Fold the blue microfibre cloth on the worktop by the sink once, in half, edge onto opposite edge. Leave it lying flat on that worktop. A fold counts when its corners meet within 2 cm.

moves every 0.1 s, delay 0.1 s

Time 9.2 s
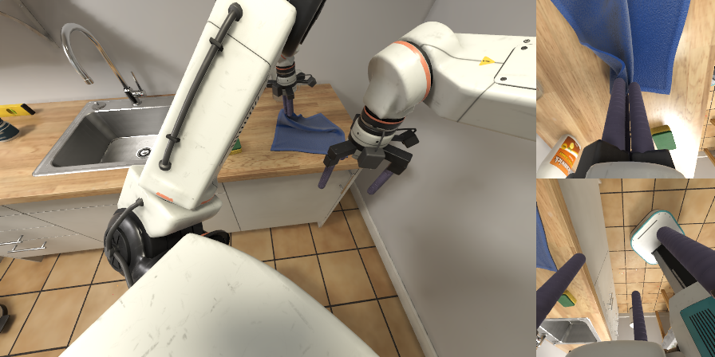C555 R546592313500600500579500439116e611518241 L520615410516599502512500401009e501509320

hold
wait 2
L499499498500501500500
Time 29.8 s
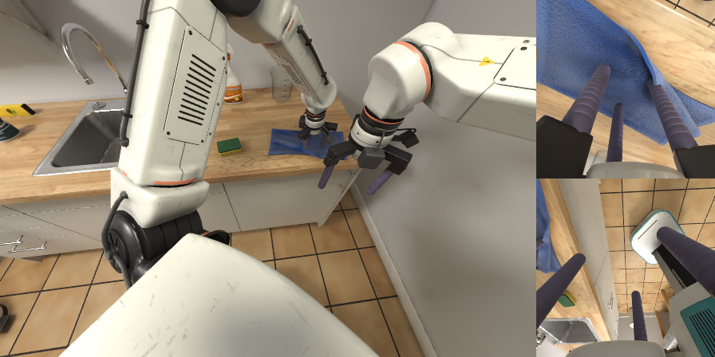C555 R546593313500600500579500439116e611518241 L544635384514598512426518435065e480506331

L488496477
L490494479
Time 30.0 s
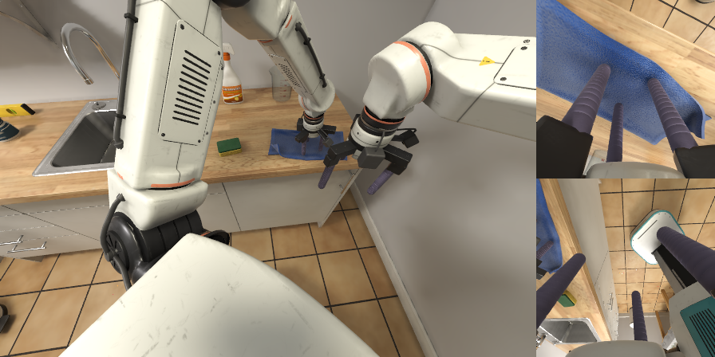C555 R546592313500600500579500439116e611518241 L541635380514598512426518435065e480503328

L491490483
L492482487
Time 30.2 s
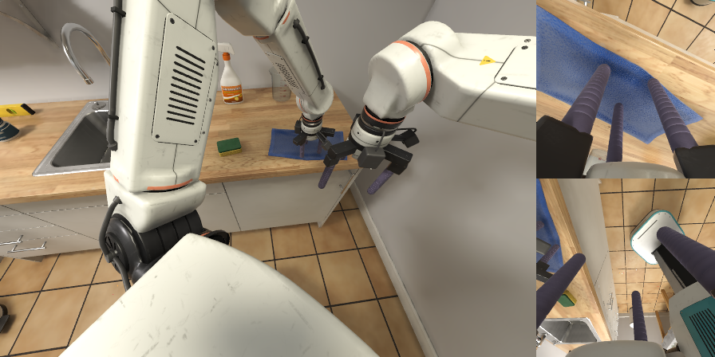C555 R546592313500600500579500439116e611518241 L539633376514598512426518435065e479500325

L493475493
L492470504
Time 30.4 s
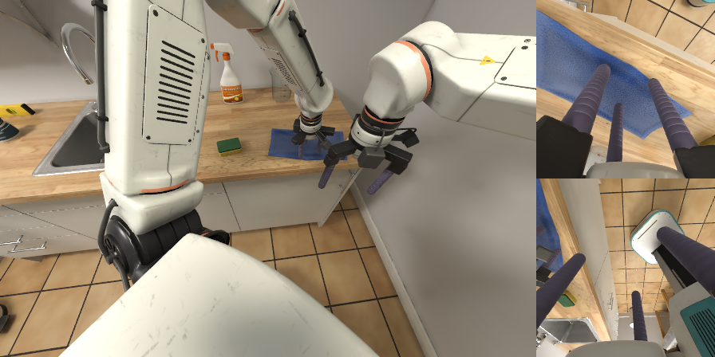C555 R546592313500600500579500439116e611518241 L538629373514598512426518435065e476497322

L489469516
L488477525
